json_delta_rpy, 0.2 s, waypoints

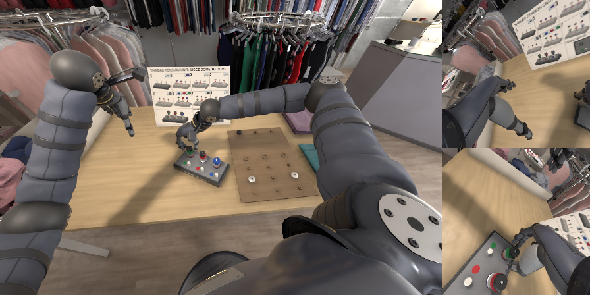R 547 -114 87, 0 0 -100, 75 67 0, 33, tips 15 23 124, 24 71 125, 7 71 125, -10 40 66, -21 39 60. L 609 47 237, 0 0 -100, -100 0 0, 96, tips 15 12 123, 21 -106 124, 4 -106 125, -13 -107 122, -28 -104 102. Base. Camera 120 -37 544, 59 -32 -74, -47 -88 0

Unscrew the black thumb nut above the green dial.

{"right": {"position": {"x": 0.7, "y": -0.3, "z": 0.2}, "rotation": {"roll": 0.0, "pitch": 0.2, "yaw": -40.0}, "grip": 0.34, "thumb": {"thumb_x": -0.1, "thumb_y": -0.1, "thumb_z": 0.0}, "index": {"index_x": 0.0, "index_y": 0.1, "index_z": 0.0}, "middle": {"middle_x": 0.0, "middle_y": 0.1, "middle_z": 0.0}, "ring": {"ring_x": 0.0, "ring_y": 0.0, "ring_z": 0.1}, "little": {"little_x": 0.2, "little_y": 0.0, "little_z": 0.0}}, "left": {"position": {"x": 0.0, "y": -0.1, "z": 0.3}, "rotation": {"roll": 0.0, "pitch": -0.1, "yaw": 0.0}}, "base": {"forward": 0.9, "left": 0.0, "turn_left": 0.0}}
